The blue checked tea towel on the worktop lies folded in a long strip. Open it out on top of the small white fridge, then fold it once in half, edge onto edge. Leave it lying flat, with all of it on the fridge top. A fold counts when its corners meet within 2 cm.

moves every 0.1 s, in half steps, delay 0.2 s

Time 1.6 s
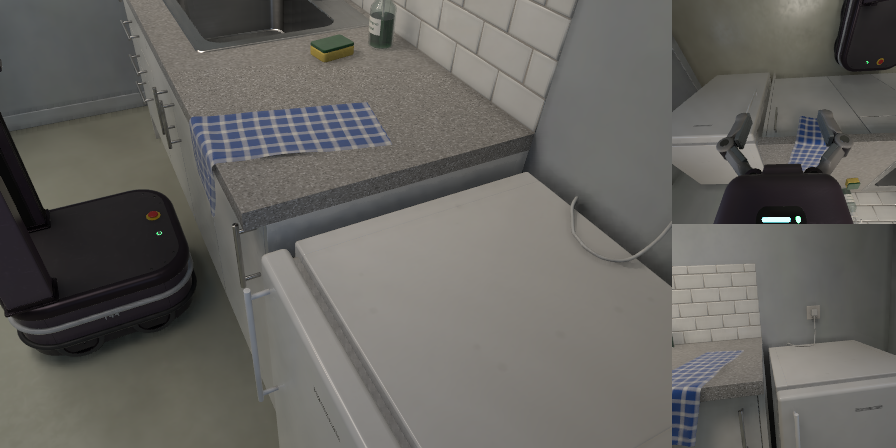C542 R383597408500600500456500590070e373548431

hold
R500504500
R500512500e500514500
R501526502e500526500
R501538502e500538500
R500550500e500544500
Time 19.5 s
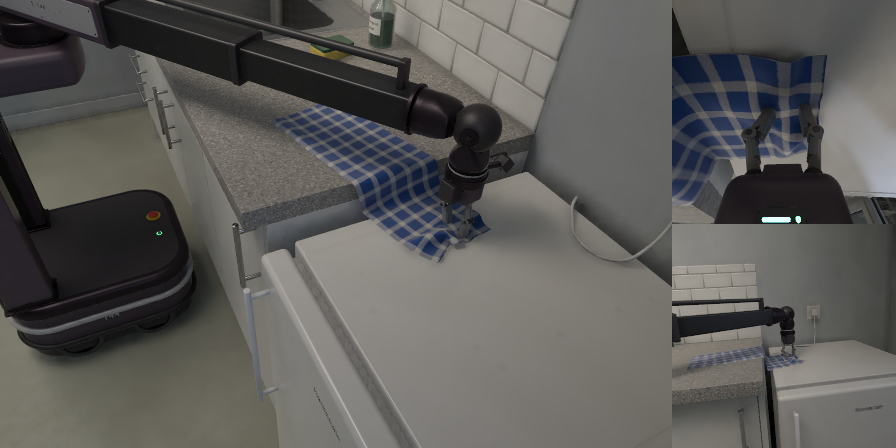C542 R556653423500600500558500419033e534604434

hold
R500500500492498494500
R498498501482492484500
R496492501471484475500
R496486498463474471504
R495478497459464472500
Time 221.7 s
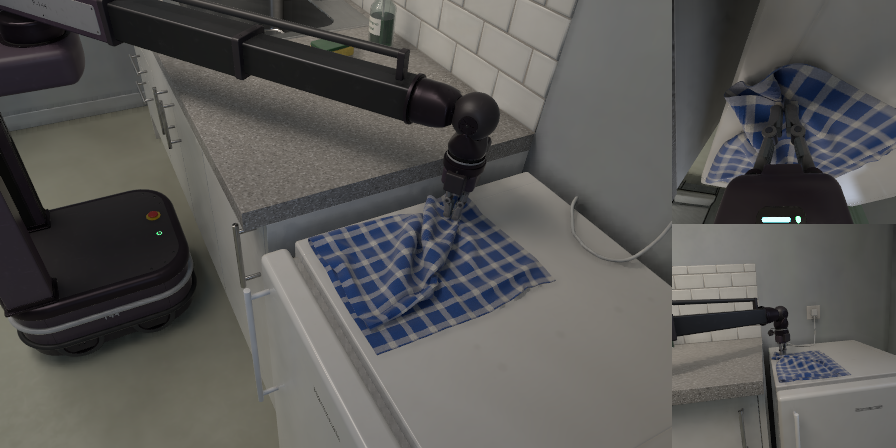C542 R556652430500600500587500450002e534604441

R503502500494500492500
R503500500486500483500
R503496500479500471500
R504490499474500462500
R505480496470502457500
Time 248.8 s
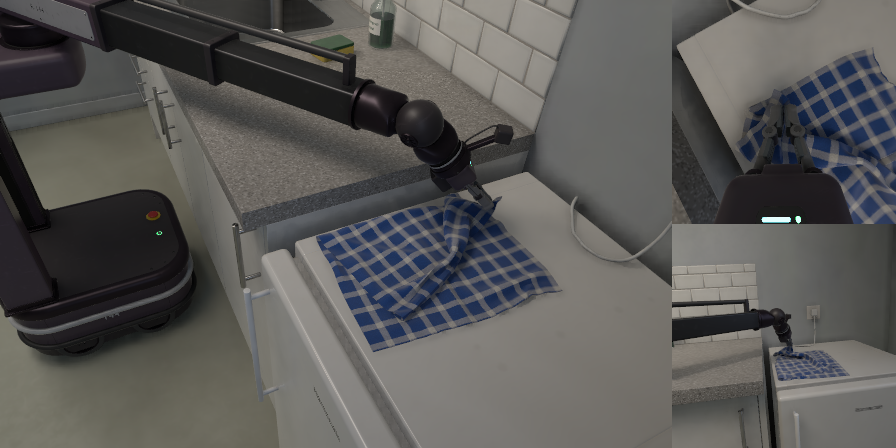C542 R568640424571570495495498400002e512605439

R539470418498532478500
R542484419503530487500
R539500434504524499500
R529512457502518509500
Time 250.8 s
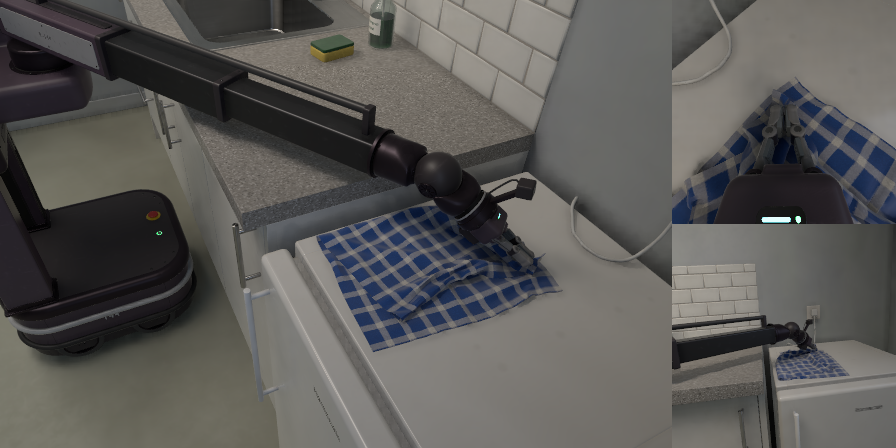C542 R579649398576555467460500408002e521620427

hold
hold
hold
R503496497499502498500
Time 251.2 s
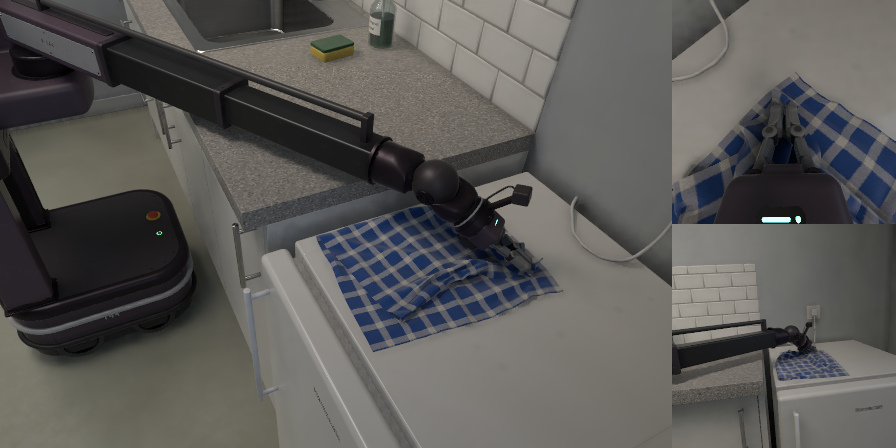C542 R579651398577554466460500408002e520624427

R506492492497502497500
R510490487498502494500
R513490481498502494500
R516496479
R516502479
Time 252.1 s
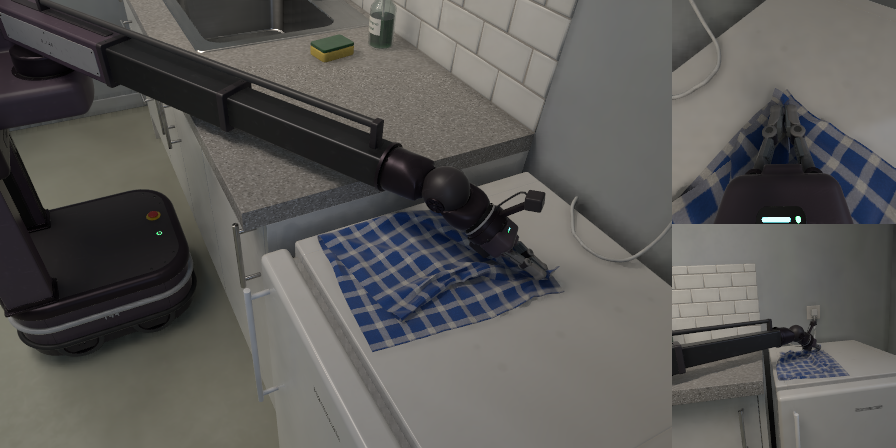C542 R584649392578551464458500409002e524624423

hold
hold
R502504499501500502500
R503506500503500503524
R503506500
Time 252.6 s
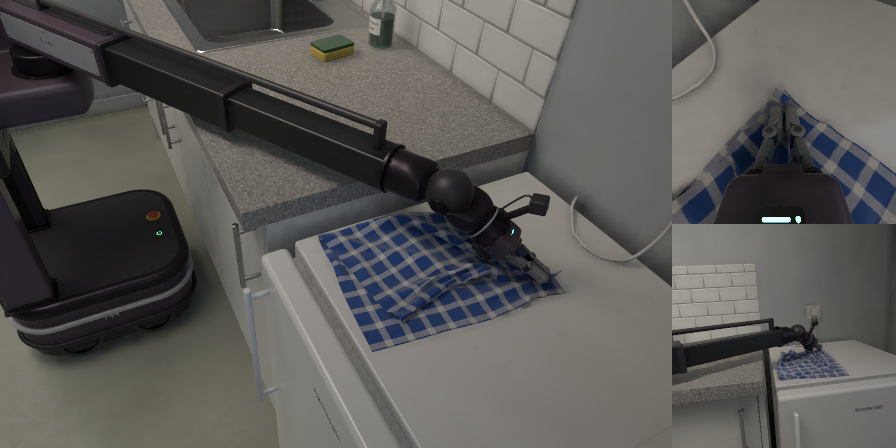C542 R584650391577553464458500409002e525624422

hold
R500500500
hold
hold
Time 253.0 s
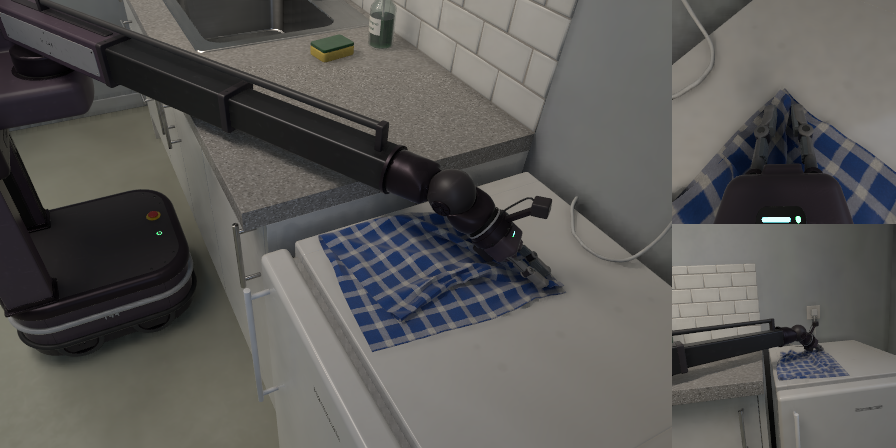C542 R584651391576554465458500409022e526624421

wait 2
R500496500
R500486500e502486499
R500472500e502472499
R500458500e500462500
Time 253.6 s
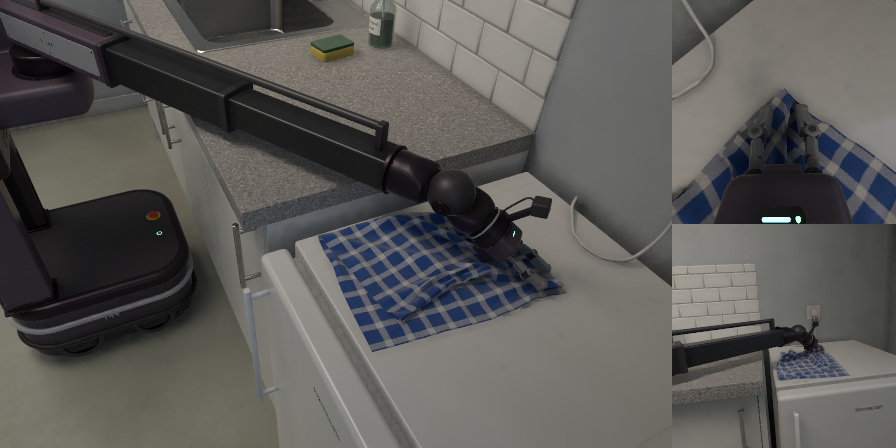C542 R584650391577554465458500409026e526624421

R500448500e498456501
R500442500e496454501
R500444500e497456500
R500446500e498456501
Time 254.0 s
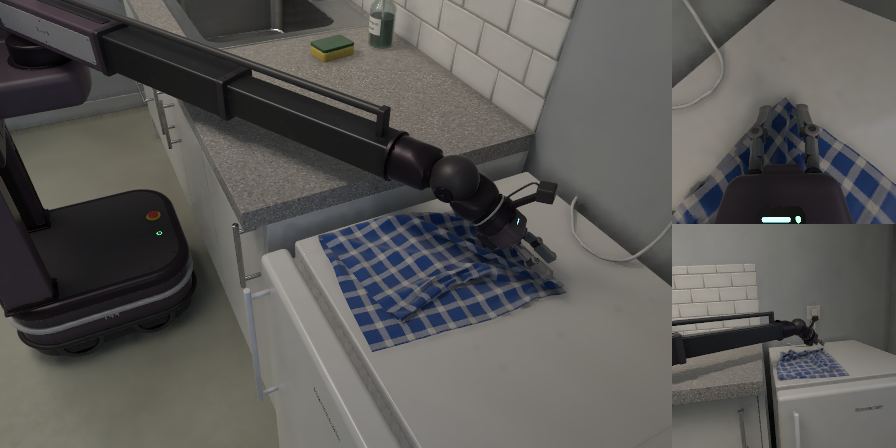C542 R584643391577554465458500409026e526616421

R500450500e500456500
R500450500e500456500
R500448500e500456500
R500450500e500456500
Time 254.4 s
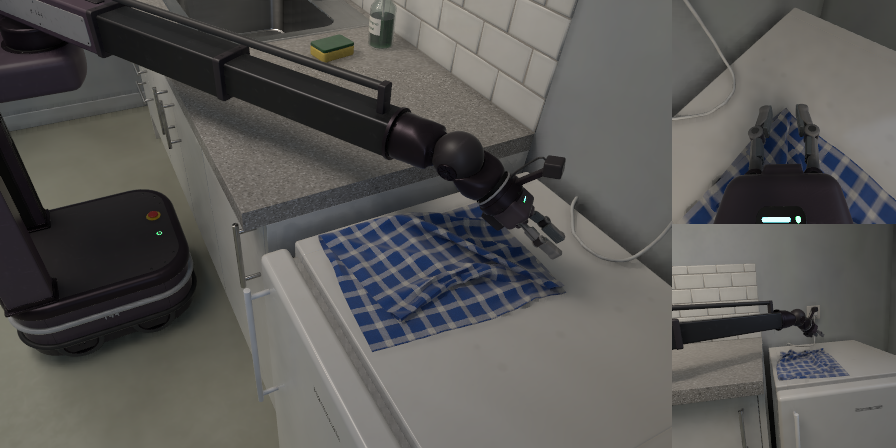C542 R584632391577553465458500409026e525606421

R500448500e500456500
R500452500e500456500
R500460500e504456499
R500474500e504470499
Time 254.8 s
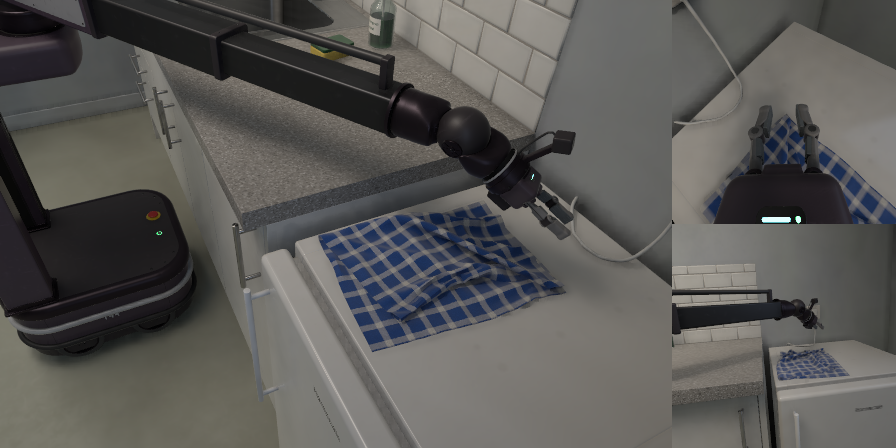C542 R584622391577553465458500409026e525596421

R500492500501500502500
hold
hold
hold
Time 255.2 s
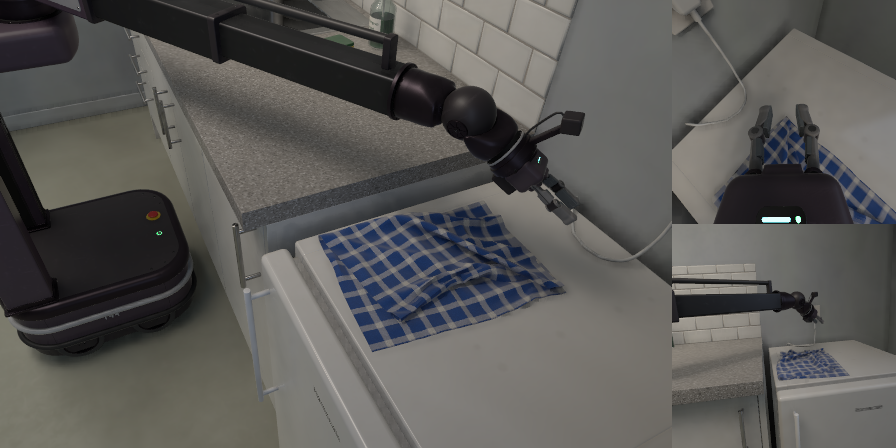C542 R584617391576554465458500409026e526590421

R480508501493496511492
R459520503486492524500
R433534504482484538500
R414542503480478548500
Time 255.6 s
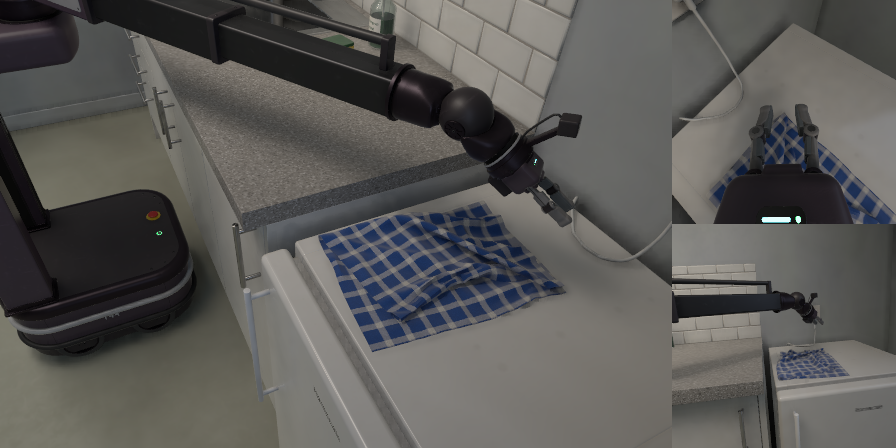C542 R582618391574557465460495408022e525590421

R403546500481472555500
R404546497485470557500
R406544493490466557500
R404542488496462558500
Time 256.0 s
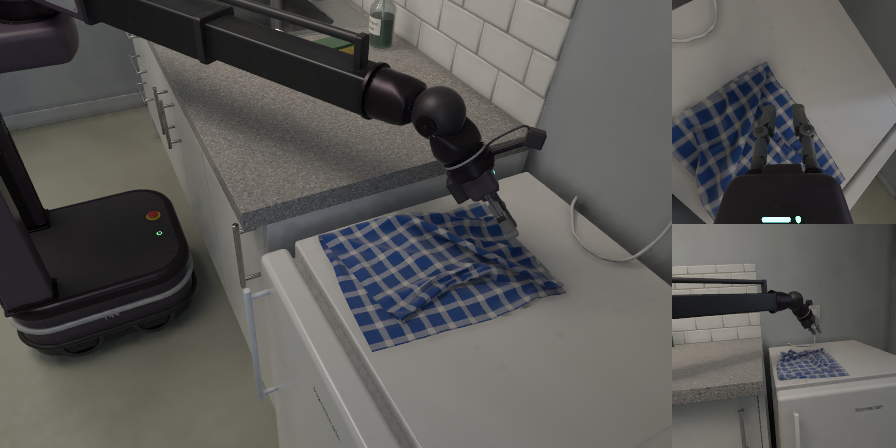C542 R563627391557575467483471406018e516590422

R402538482503458557500
R402532480509454555500
R406526477518452553500
R413518476522454549500
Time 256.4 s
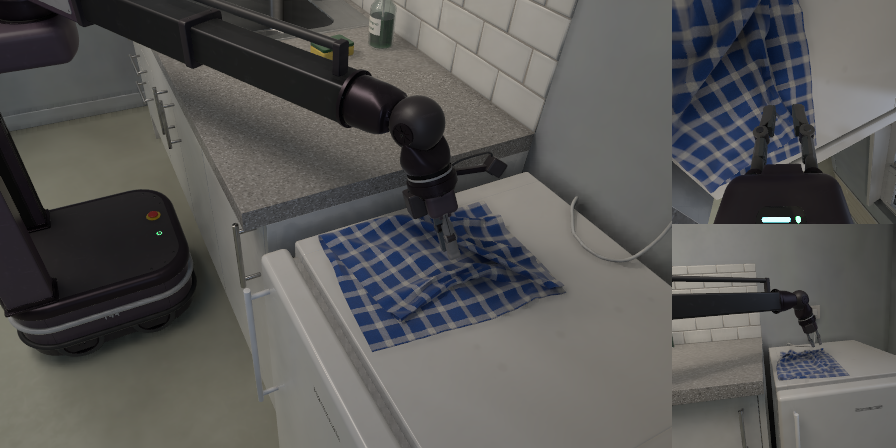C542 R543635389530593478523470407018e508590415

R432510478522464539500
R452506483519474526500
R477502491512486514500
R493500498
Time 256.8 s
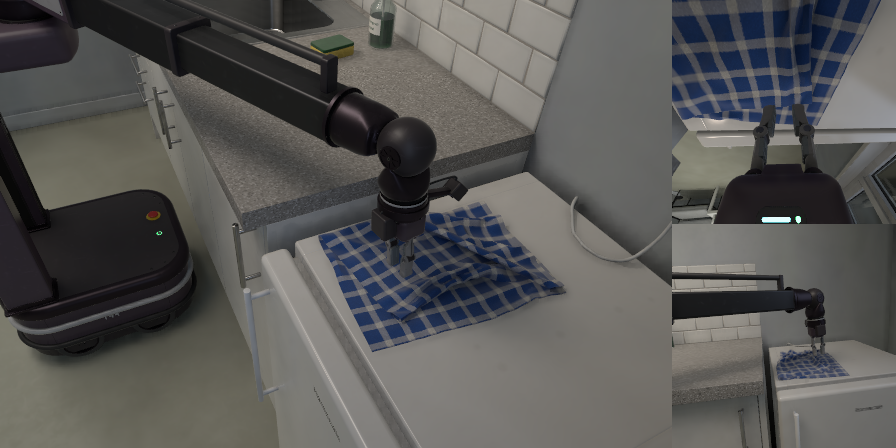C542 R525639384504600496556495417018e504590402

R500498500501498502500
hold
hold
R500502500
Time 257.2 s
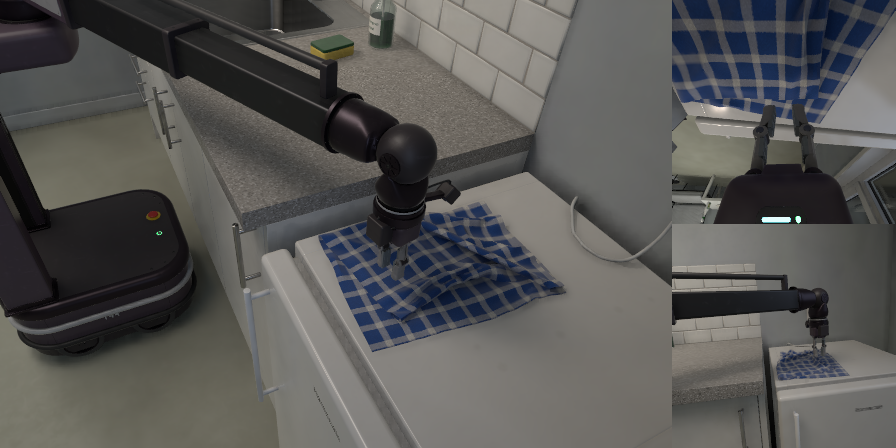C542 R524639383500600500560500420018e504590399

R500510500e500512500
R500526500e500526500
R501542502e501538502
R501552502e501546502
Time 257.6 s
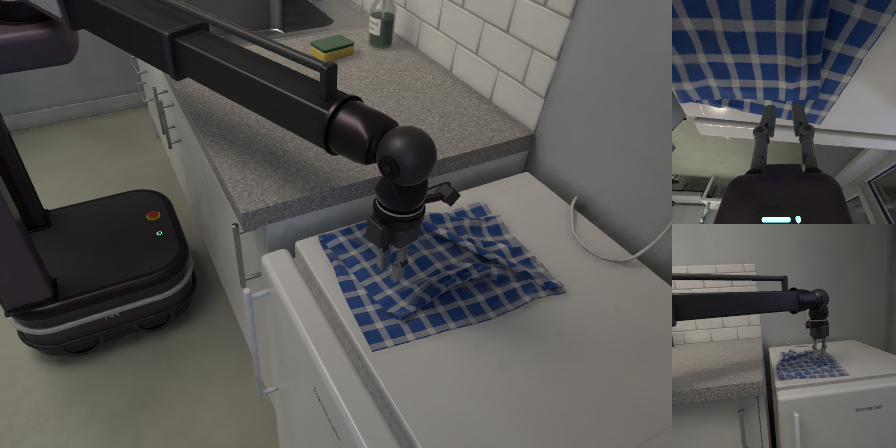C542 R523640383500600500560500420018e504591399

R500552500e500546500
R500544500e500544500
R500528500e500528500
hold
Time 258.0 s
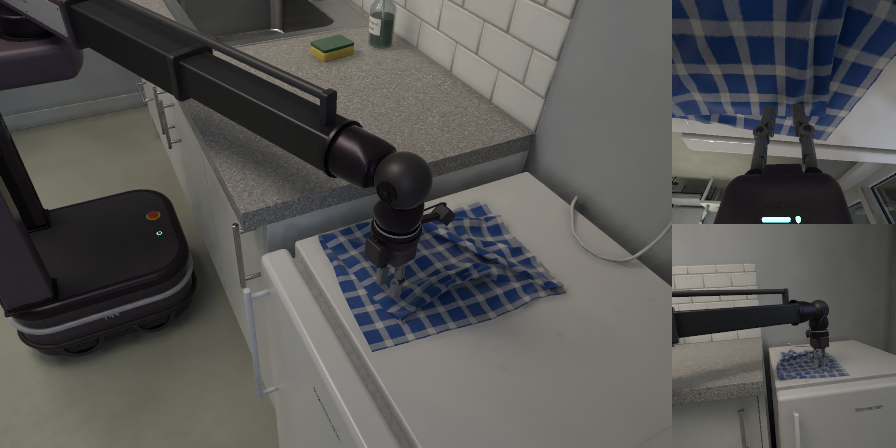C542 R524650383500600500560500420018e504600399

hold
R502500499
hold
hold
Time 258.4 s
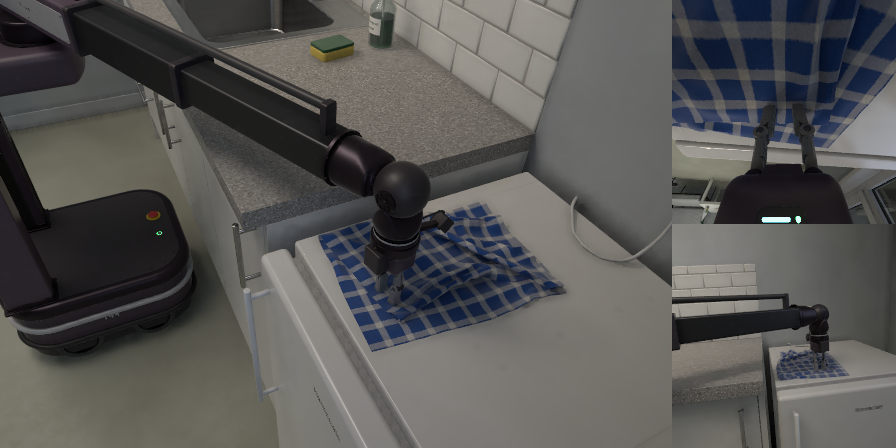C542 R524653383500600500560500420018e504604399

hold
R500500500
R500502500
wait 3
R500502500500500500491
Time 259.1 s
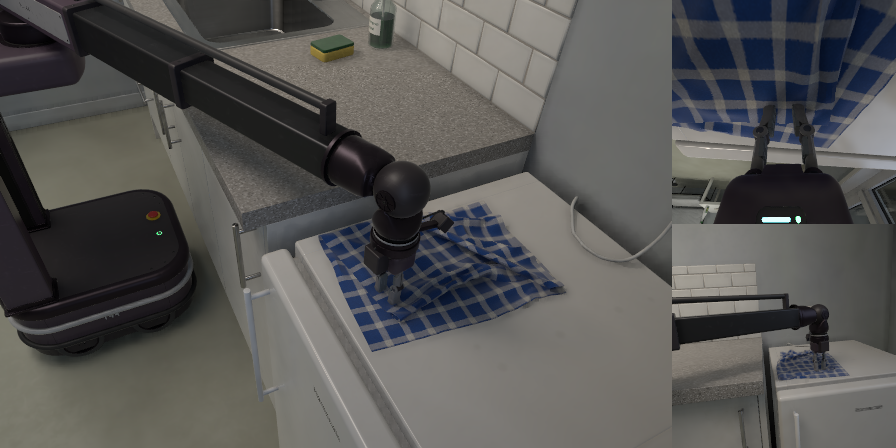C542 R524653383500600500560500420018e504604399

R500502500500500500491
R502502499500500500491
R502502499500500500494
hold
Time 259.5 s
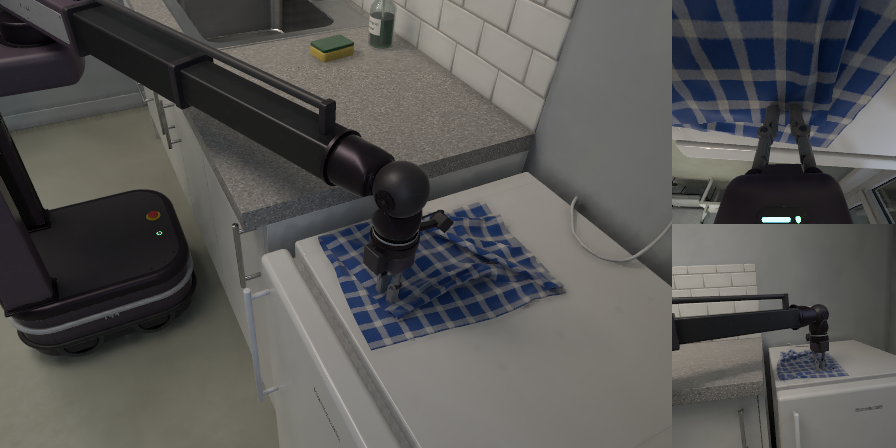C542 R523653383500600500560500420009e504604399

hold
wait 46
R500500500493500495500
R498500501484502490500
R498496504473502483500
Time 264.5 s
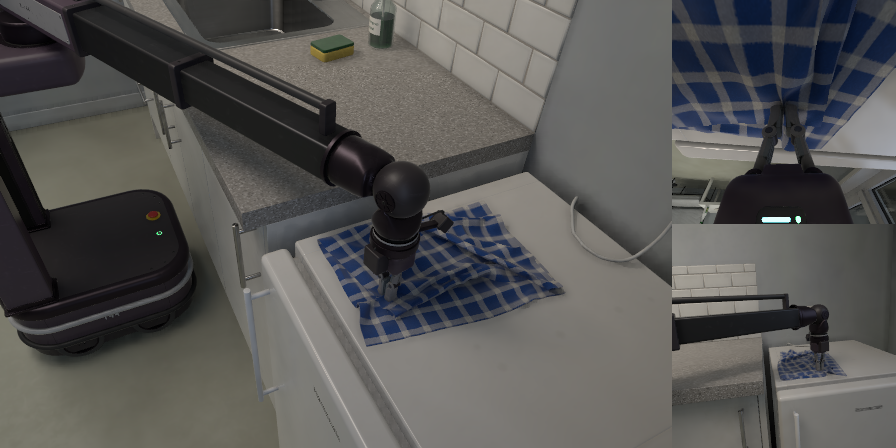C542 R524653383500600500560500420003e504604399

R498490504466502478500
R498484504465500477500
R497478505465500477500
R498478504471502480500
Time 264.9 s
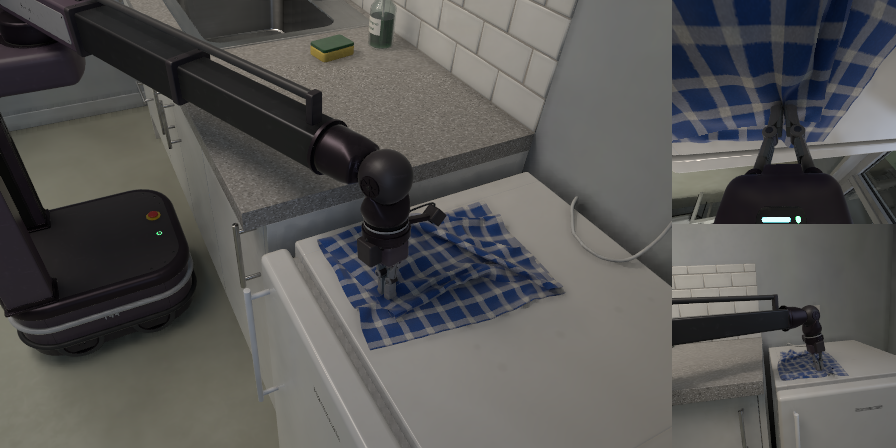C542 R523652384511598483557480421002e498604407

R498480504477502485500
R498488501488500492500
hold
hold
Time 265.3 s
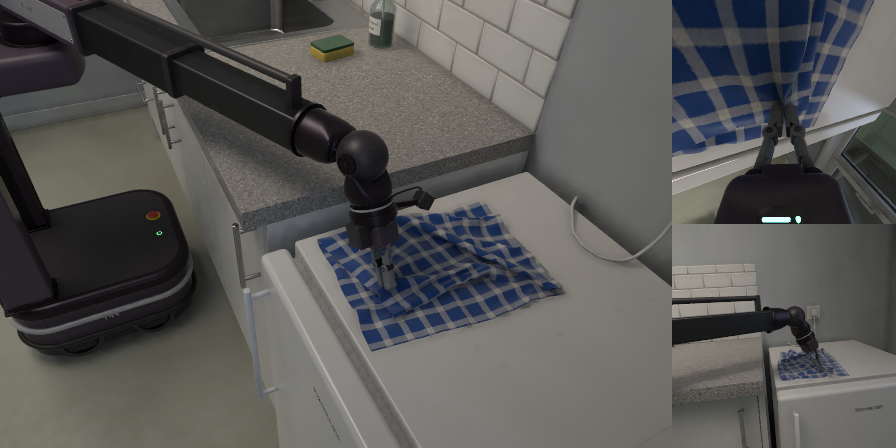C542 R523648385524590463552456427002e491604418

hold
R497492500493502495500
R494486499485506492500
R487476500479512487500
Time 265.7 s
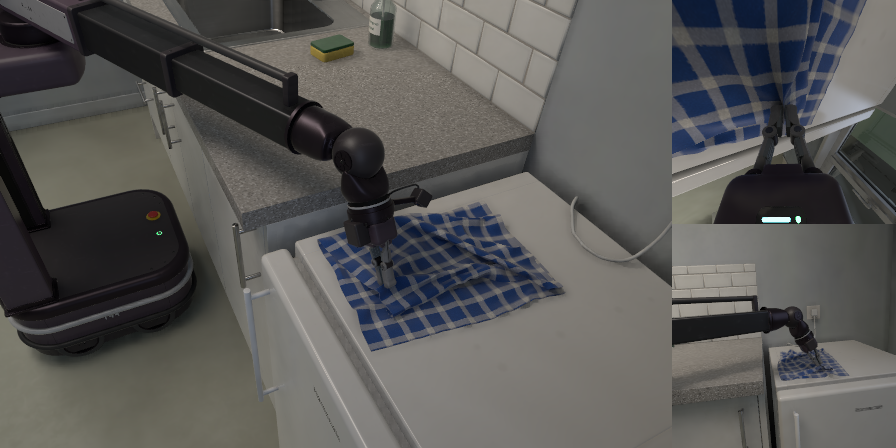C542 R523647384526588461551453428002e490604418

R482468500473518483500
R473466496473524483500
R471468493476526484500
R475474492481522487500
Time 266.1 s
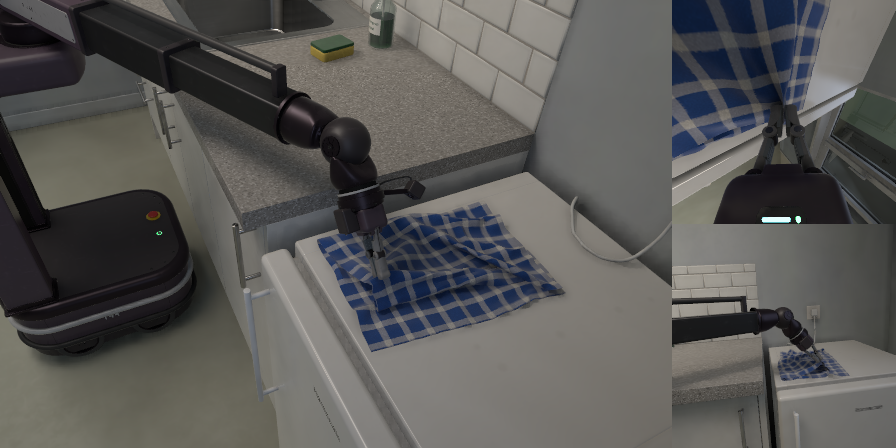C542 R519642384529577444538437433002e486604425

R481482495488518492500
R490492498
hold
hold
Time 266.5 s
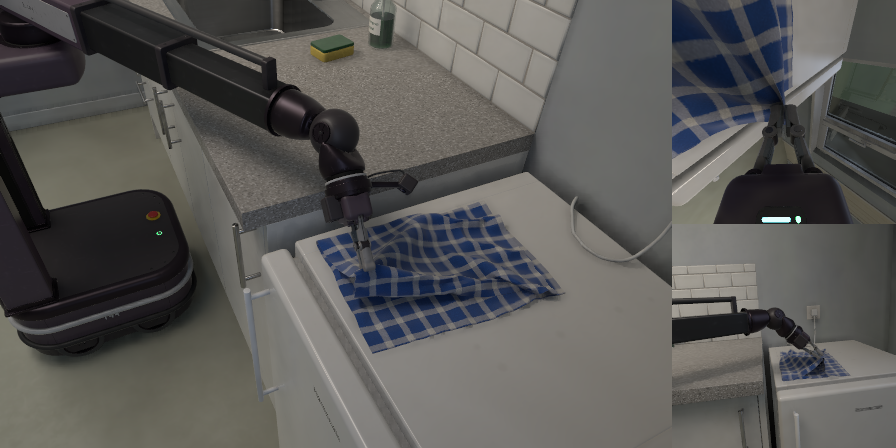C542 R514637383526568431523427436002e482604431

R500498500
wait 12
R500494503496500498500
R498488507492500496500
R499480511486502496500
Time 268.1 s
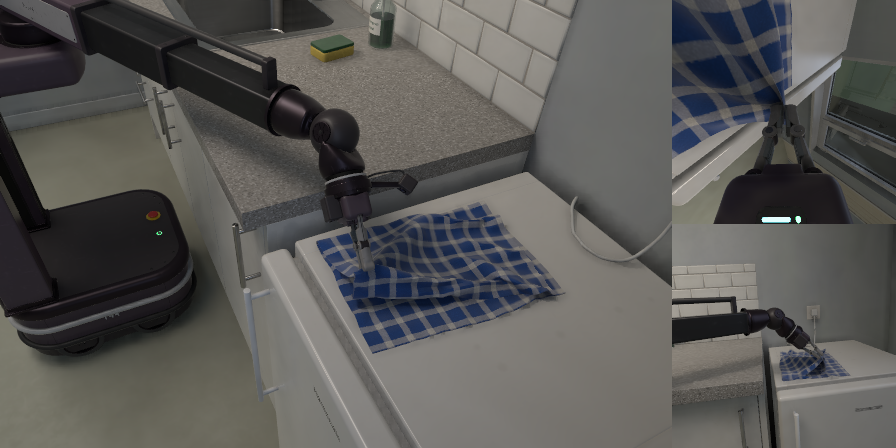C542 R514637383526568431523427436002e482604431

R499476514484502493500
R500478513485500494500
R499482508489500496500
R501490504493500498500
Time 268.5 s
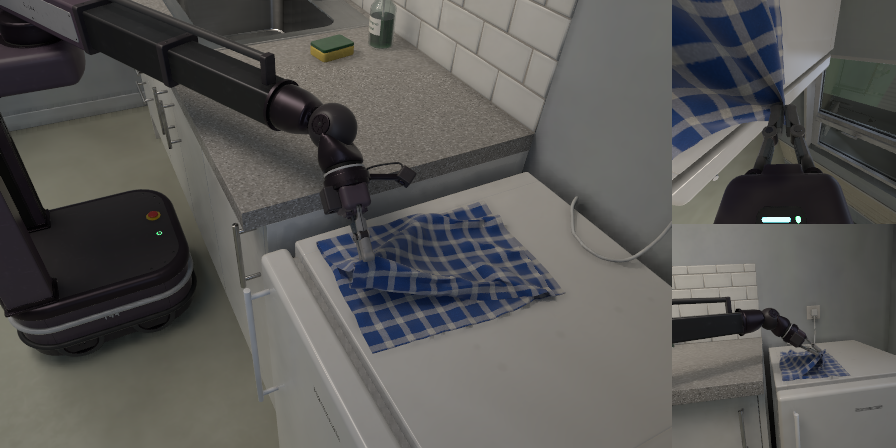C542 R514634385527561425519421442002e481604436

hold
hold
hold
hold
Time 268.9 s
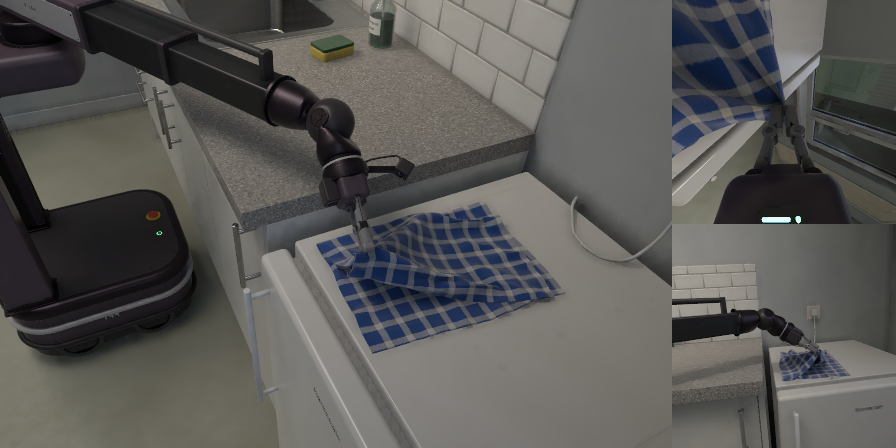C542 R514632386528556422518417447002e480604438

R498506501504500502500
R495514504510498502500
R491518510514500504500
R487520519515500506500
R488516526511500504500
R489510530508502504500
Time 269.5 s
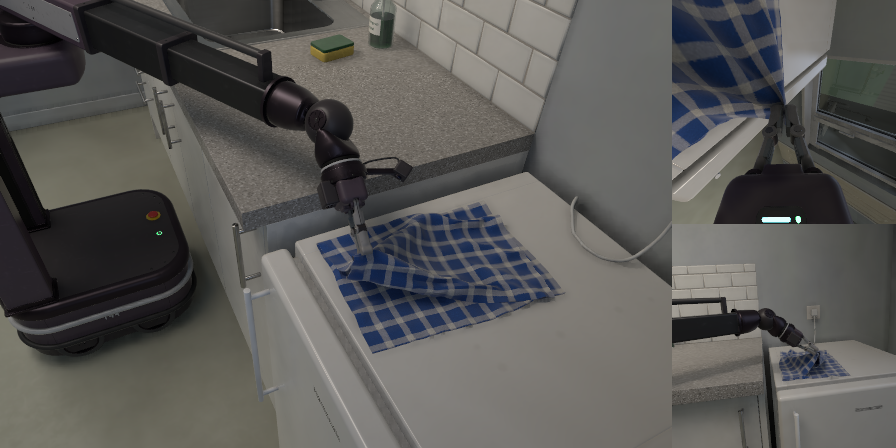C542 R513634387528561426520421442002e479604438

R488506533506504501500
R488504533503504500500
R490502526501504502500
R494500518
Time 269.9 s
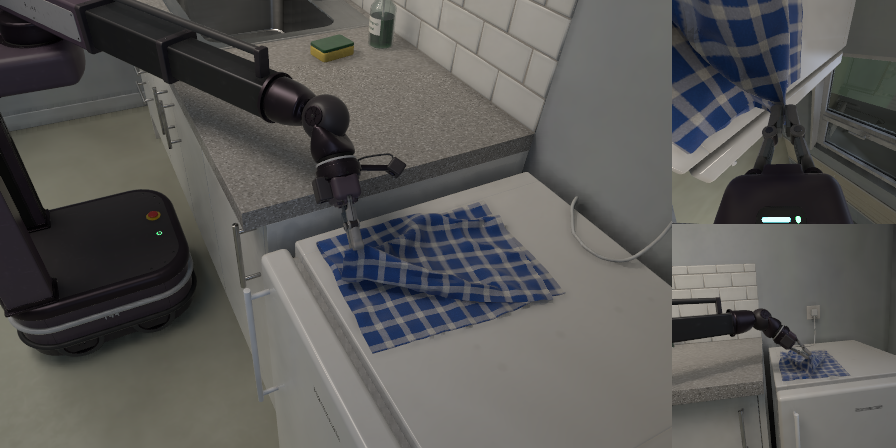C542 R510637393525566430520425437002e478604442

R498500510
hold
hold
hold
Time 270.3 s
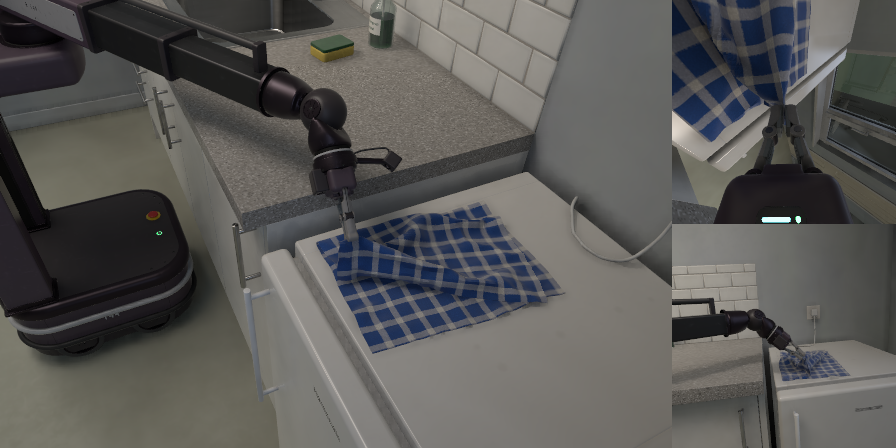C542 R509637397524567430520426436002e477604446

R500504503503502500500
R501508507507504502500
R503510513508508504500
R503510519508510504500
R501510520510510502500
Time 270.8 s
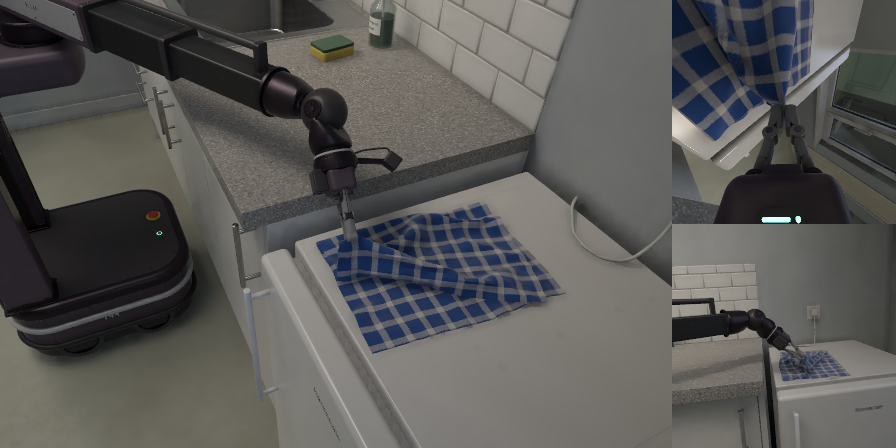C542 R509638398522569431519427434002e477604446

R499508521507510502500
R501506523505510503500
R501504523504510502500
R500502518503508500500
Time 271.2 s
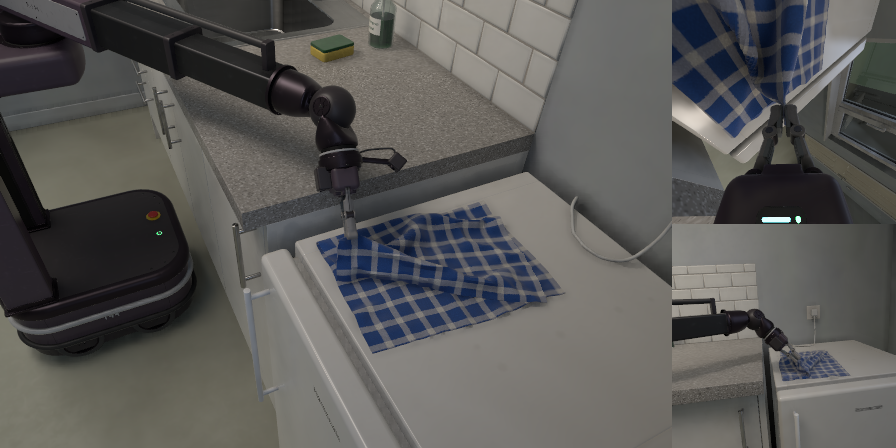C542 R509640402516573433516432429002e480604448

R499502511501506502500
R499500506
hold
hold
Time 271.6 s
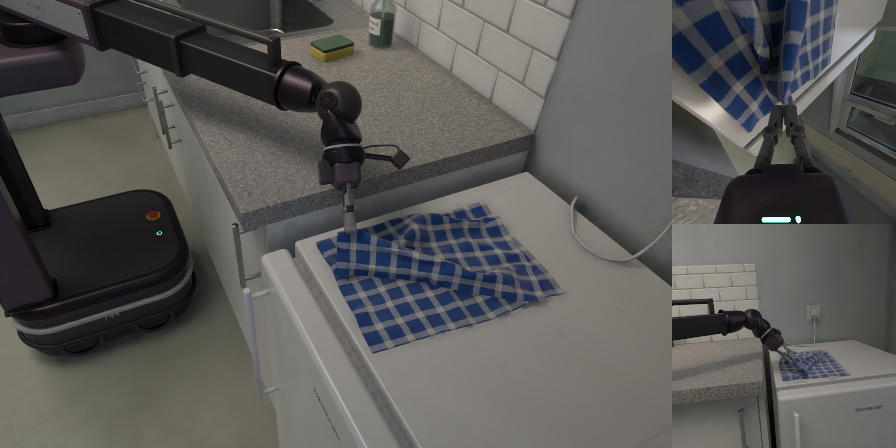C542 R509640406511574434512433427002e482604451

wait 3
R501504504503502500500
R502508512508504501500
R503514516513506503500
R503518519517506504500
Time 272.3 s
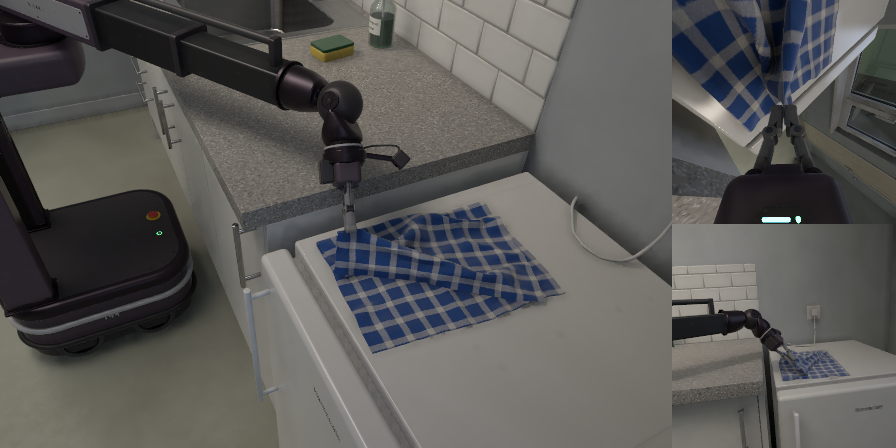C542 R509641407510575435512434426002e483604452

R503520519519508505500
R503520519521508503500
R503520516523508502500
R502518512523506502500
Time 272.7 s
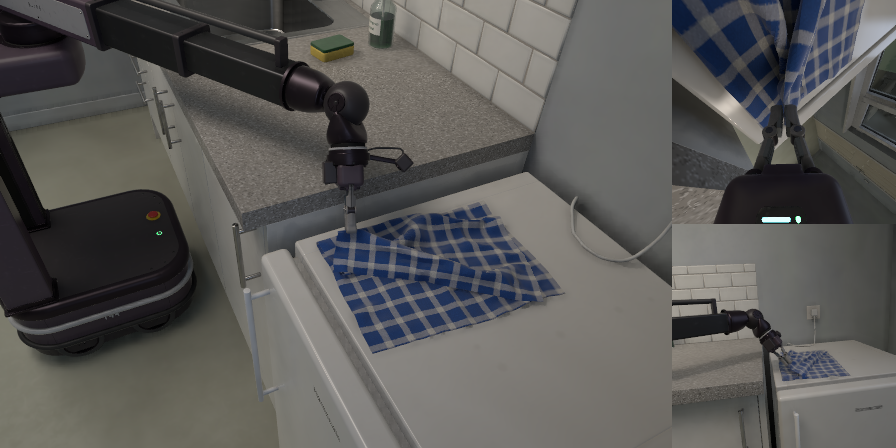C542 R509644410505582443510443418002e486604451

R501514507520504502500
R501510504514502501520
hold
hold
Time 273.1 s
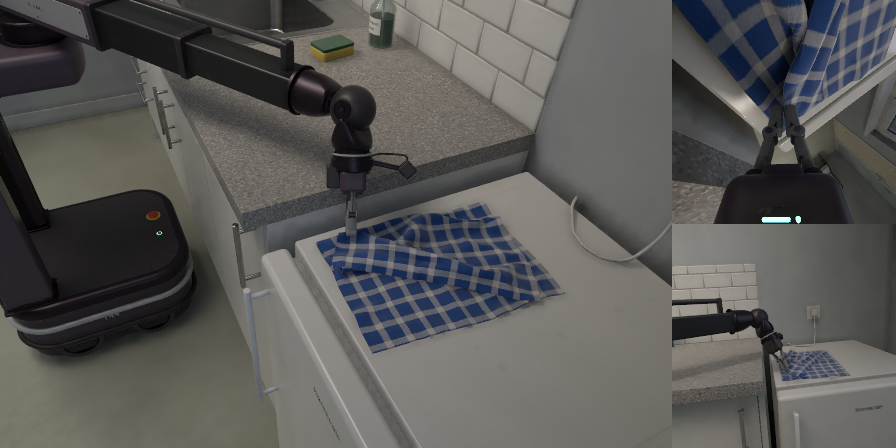C542 R510648413502590456507456410002e488604447

hold
hold
hold
R500500500499500498500
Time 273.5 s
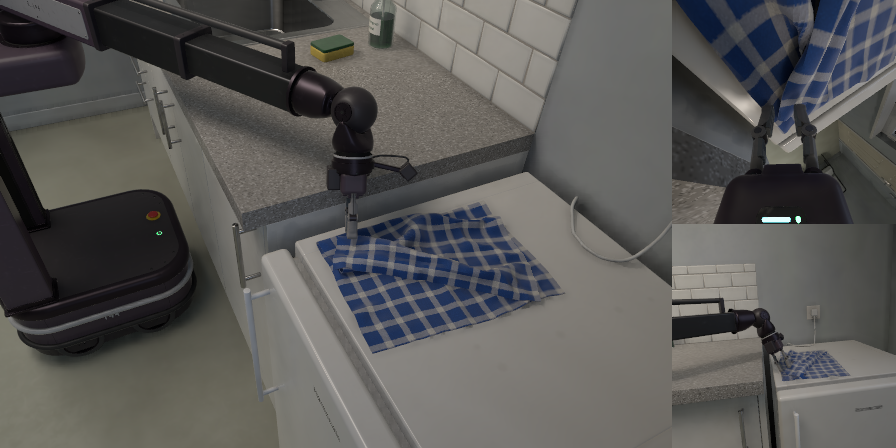C542 R510648413501591459506459409022e488604446

R498494501491500495500
R498484501480500491500
R497472497469498484500
R495464491465494477500
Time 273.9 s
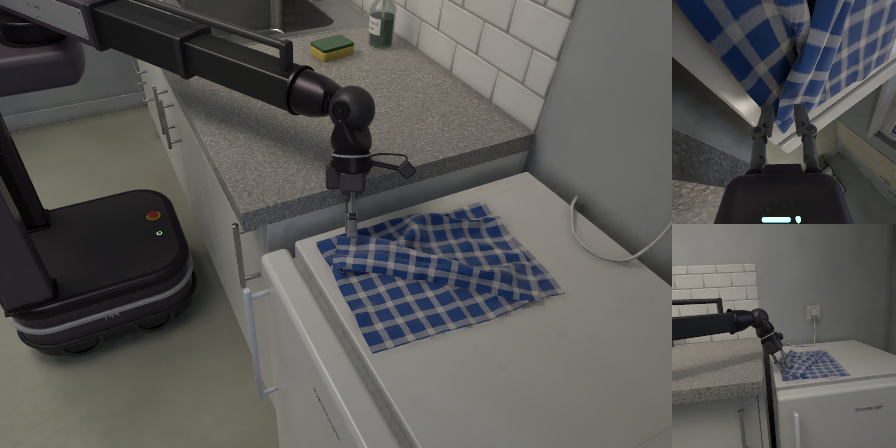C542 R510648413503589455505455411022e487604447

R492478484486490467500
R490496475512486461500
R487504469525484458500
R489498471529482457500
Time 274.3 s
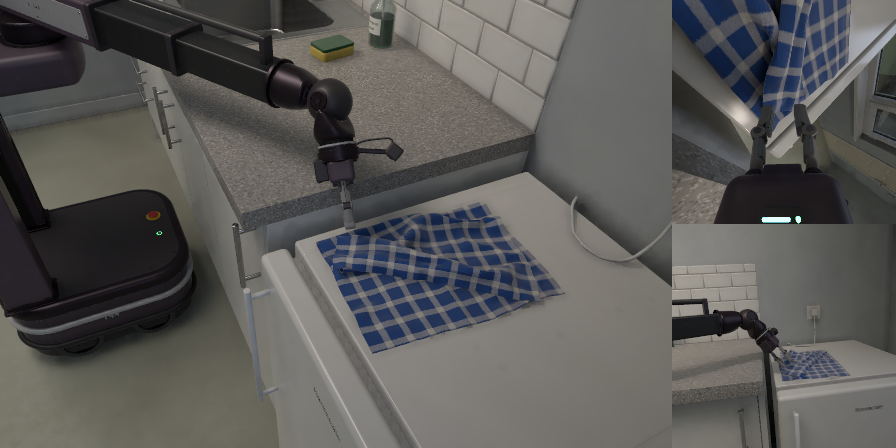C542 R509643411522579443499442419022e479604453

R488490473531482459500
R488486473532484460500
R491484476526486468500
R494486484519488476500
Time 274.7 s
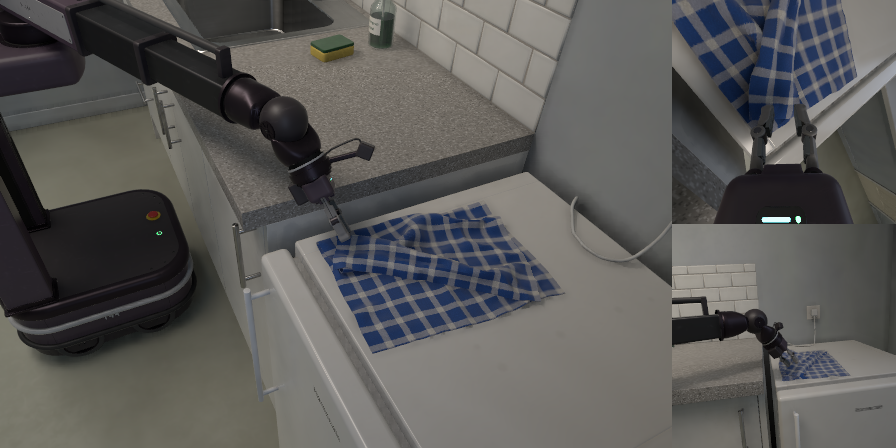C542 R506642404552578465495462408022e463604439

R498492494510494487500
hold
hold
hold
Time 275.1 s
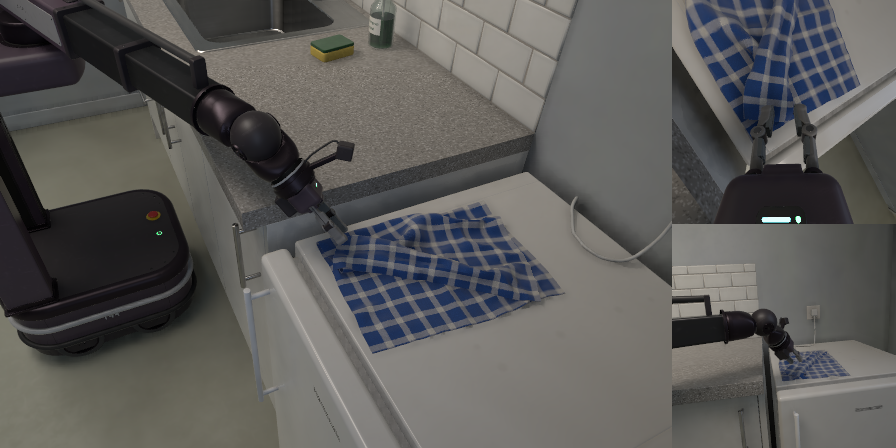C542 R505639402565573477496473404022e455604429

R503502495495484504495
R505504491486466509500
R508504485476448509500
R512504483469432510500
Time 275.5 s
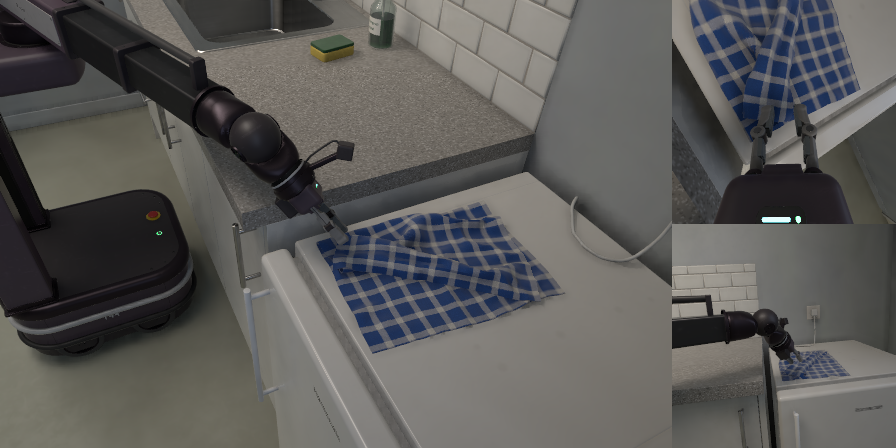C542 R505640401565573480504471405021e455604428

R510502481462426508500
R509502482458426506500
R508500488451424504500
R508500491447424502500
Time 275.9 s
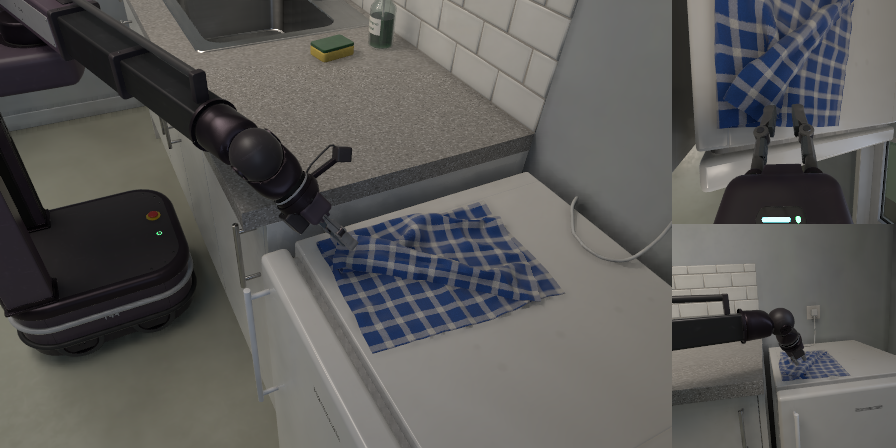C542 R507640397567574494548451427017e457604419

R505500493440426500500
R503500495435428500500
R503500497432428499500
R504500499432430502500
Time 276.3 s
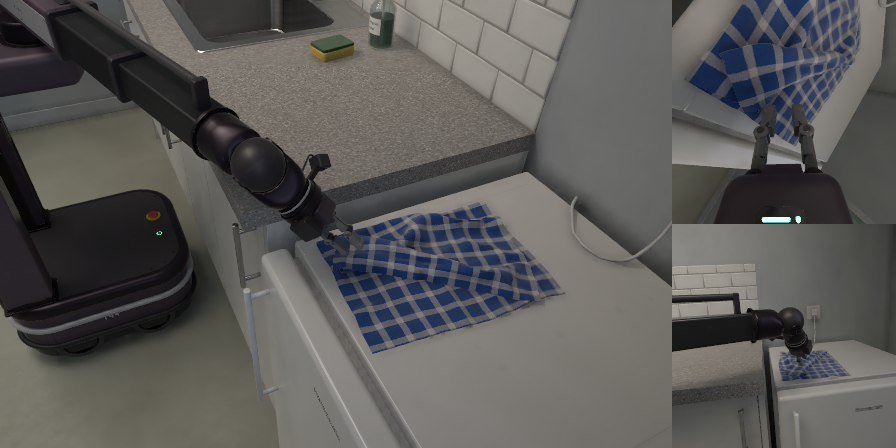C542 R509640396567574501574434487017e458604413

R504500499429430502500
R504500499427430503500
R503500500429430505500
R503500500425430507500
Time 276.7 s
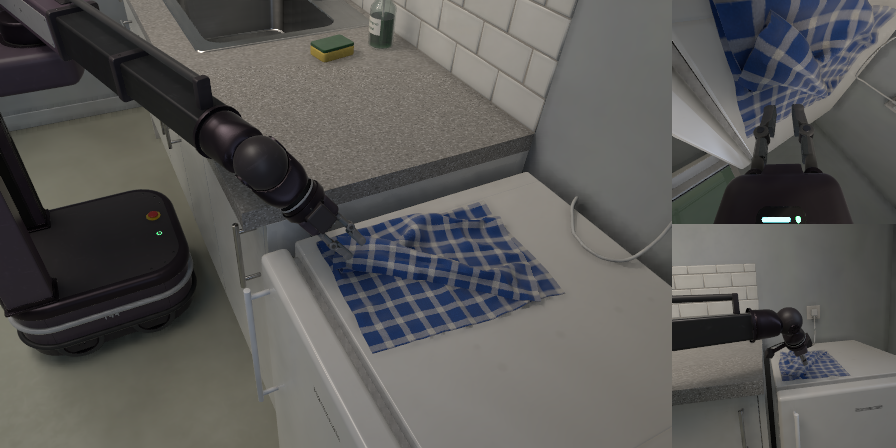C542 R509640395567574497562446557017e459604414

R501500502422430510500
R500502503422432516500
R501506504421436521500
R499508506421442530500
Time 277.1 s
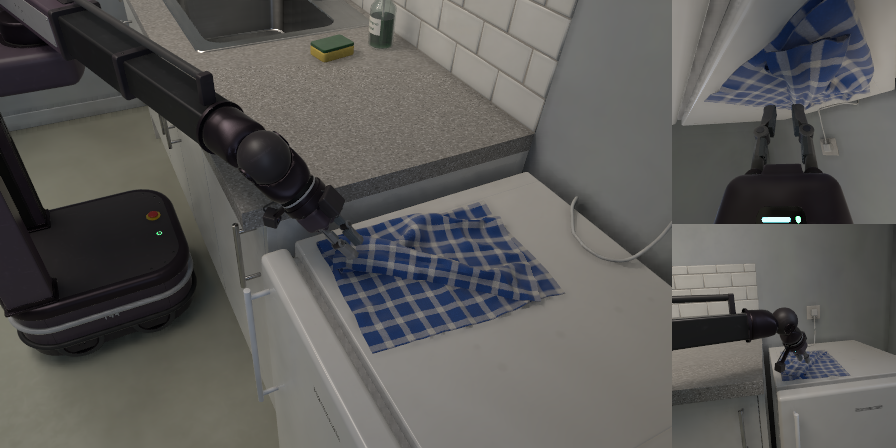C542 R510640395566575489523494597017e460604417

R498508507421448540500
R499504508423452546500
R499502508429454552500
R499502508435456559500
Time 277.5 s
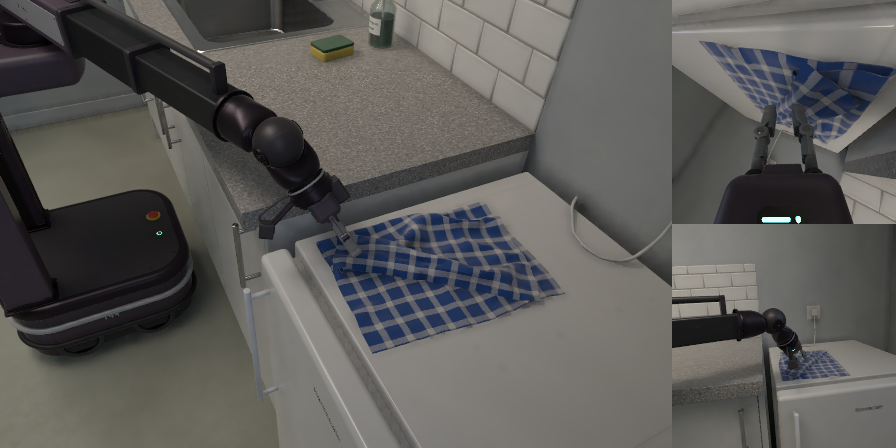C542 R510642396555578470476549584017e463604426

R498500507442458564500
R499500508451458569500
R498504507465462576500
R499514506484466581500
